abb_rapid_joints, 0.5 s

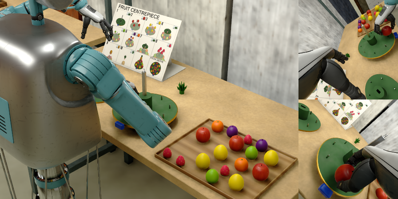R joints 34 23 -67 132 4 -104 64, 341 -52 973, 0 0 -100, 99 12 0, 46, tips 15 15 124, 21 75 125, 4 77 125. L joints 63 58 -44 108 90 -77 -15, 459 240 1142, 0 0 -100, -53 85 0, 96, tips 15 12 123, 21 -106 124, 4 -106 125. Torso joints 405. Base. Camera -697 -1176 1897, 62 60 -51, 69 -73 -2
T_ROB_R: MoveAbsJ [33.6,23.0,-66.5,132.0,4.2,-104.5,64.2], vmax, fine, tool0;
T_ROB_R: g_MoveTo 45.9;
T_ROB_R: Set_thumb [15.4,15.1,124.3];
T_ROB_R: Set_index [21.5,75.5,125.5];
T_ROB_R: Set_middle [4.1,76.6,125.3];
T_ROB_L: MoveAbsJ [62.7,58.5,-43.7,108.4,90.2,-76.9,-15.4], vmax, fine, tool0;
T_ROB_L: g_MoveTo 96.0;
T_ROB_L: Set_thumb [15.1,11.9,123.1];
T_ROB_L: Set_index [21.2,-105.6,124.2];
T_ROB_L: Set_middle [4.1,-106.2,125.3];
Set_torso [405.1];
Set_base [0.0,0.0,0.0];

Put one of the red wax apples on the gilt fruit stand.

T_ROB_R: MoveAbsJ [33.3,23.1,-66.7,131.4,3.8,-103.4,64.2], vmax, fine, tool0;
T_ROB_R: g_MoveTo 31.3;
T_ROB_R: Set_thumb [16.7,42.1,118.3];
T_ROB_R: Set_index [20.5,57.3,121.6];
T_ROB_R: Set_middle [4.1,66.3,122.3];
Set_base [0.0,0.1,0.0];
